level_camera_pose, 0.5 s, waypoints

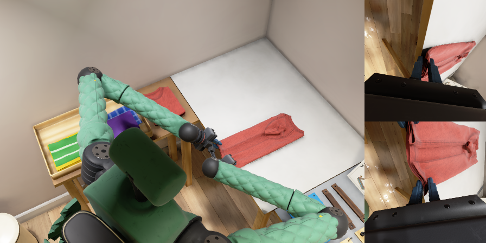R 174 1596 868, 48 74 47, 67 -66 35, 14. L 114 1597 980, 66 74 13, 67 -66 35, 14. Base. Camera 1620, -3 82 57, 100 4 0
R543899467548574547567434535014 L528899495566574513567434535014 B500500500

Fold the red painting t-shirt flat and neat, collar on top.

R543900466548574547567435535002 L528900494566574513567434536002
